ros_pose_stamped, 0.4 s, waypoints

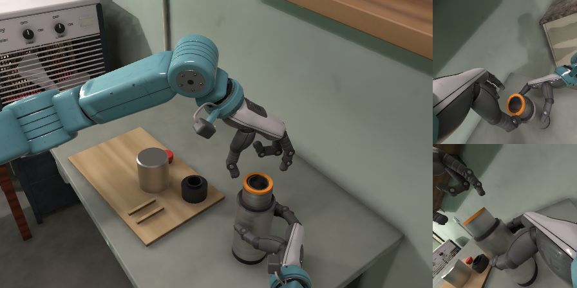R 621 47 104, 1 98 -17, 100 -1 1, 64, tips 15 9 124, 21 88 126, 4 88 125. L 623 55 224, 2 -4 -100, -87 50 -4, 48, tips 15 -4 123, 15 -91 124, 6 -44 74. Camera 217 -274 673, 54 58 -61, 75 -65 4
right_pose: {position: {x: 0.6214, y: 0.0474, z: 0.1043}, orientation: {x: -0.542, y: -0.541, z: -0.457, w: 0.452}}
right_gripper: {position: 0.0644}
right_thumb: {thumb_x: 0.0153, thumb_y: 0.0089, thumb_z: 0.1245}
right_index: {index_x: 0.0212, index_y: 0.0882, index_z: 0.1257}
right_middle: {middle_x: 0.0045, middle_y: 0.0884, middle_z: 0.1253}
left_pose: {position: {x: 0.6230, y: 0.0550, z: 0.2240}, orientation: {x: 0.501, y: -0.865, z: 0.022, w: 0.001}}
left_gripper: {position: 0.0481}
left_thumb: {thumb_x: 0.0151, thumb_y: -0.0041, thumb_z: 0.1226}
left_index: {index_x: 0.0146, index_y: -0.0907, index_z: 0.1240}
left_middle: {middle_x: 0.0063, middle_y: -0.0437, middle_z: 0.0738}

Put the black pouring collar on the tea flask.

right_gripper: {position: 0.0498}
right_thumb: {thumb_x: 0.0176, thumb_y: 0.0459, thumb_z: 0.1165}
right_index: {index_x: 0.0201, index_y: 0.0639, index_z: 0.1228}
right_middle: {middle_x: 0.0042, middle_y: 0.0729, middle_z: 0.1224}
left_pose: {position: {x: 0.6231, y: 0.0549, z: 0.2282}, orientation: {x: 0.501, y: -0.865, z: 0.022, w: 0.001}}
left_gripper: {position: 0.0512}
left_thumb: {thumb_x: 0.0155, thumb_y: -0.0017, thumb_z: 0.1240}
left_index: {index_x: 0.0147, index_y: -0.0917, index_z: 0.1254}
left_middle: {middle_x: 0.0063, middle_y: -0.0436, middle_z: 0.0742}
